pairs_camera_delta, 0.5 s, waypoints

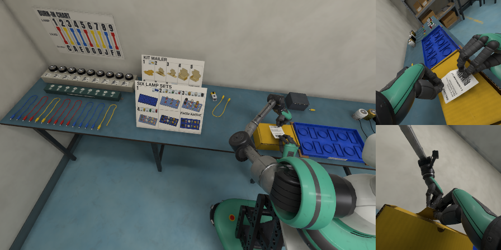R 544 74 1008, 3 -63 78, 18 -76 -62, 0, tips 15 41 124, 23 50 125, 4 54 124, -12 50 121, -28 50 110. L 549 -2 1047, -5 58 82, -100 -7 -1, 0, tips 15 -46 123, 21 -51 126, 5 -49 125, -12 -51 122, -28 -53 109. Base. Camera 1746, 5 -57 -82

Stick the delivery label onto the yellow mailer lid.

R: thumb thumb_x=+4 thumb_y=+14 thumb_z=-5 index index_x=-3 index_y=-11 index_z=-5 middle middle_x=+0 middle_y=-4 middle_z=-1 ring ring_x=+0 ring_y=+0 ring_z=+0 little little_x=+0 little_y=+0 little_z=+0 | L: position x=+3 y=+8 z=+12 rotation rx=+0.1 ry=+0.0 rz=+0.0 thumb thumb_x=+4 thumb_y=-25 thumb_z=-13 index index_x=-2 index_y=+18 index_z=-8 middle middle_x=+0 middle_y=+6 middle_z=-3 ring ring_x=+0 ring_y=+0 ring_z=+0 little little_x=+0 little_y=+0 little_z=+0 | base forward=+0 left=+0 turn_left=+0.0
